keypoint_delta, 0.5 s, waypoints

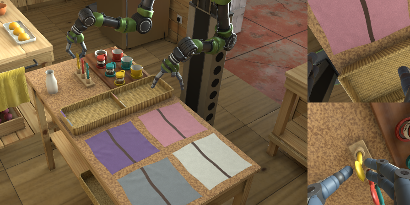R -390 1051 1752, 0 100 0, 98 0 22, 19, tips 0 -18 145, 12 18 146, -12 18 146. L 106 1057 1495, -5 100 -2, -100 -5 -8, 126, tips 0 75 145, 12 -74 147, -12 -74 147. Base. Camera 1183, 2 61 79, 100 -3 0

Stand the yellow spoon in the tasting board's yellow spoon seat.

R500500500514500503486500497t500508500i500493500m500493500 L500500500 B500500500
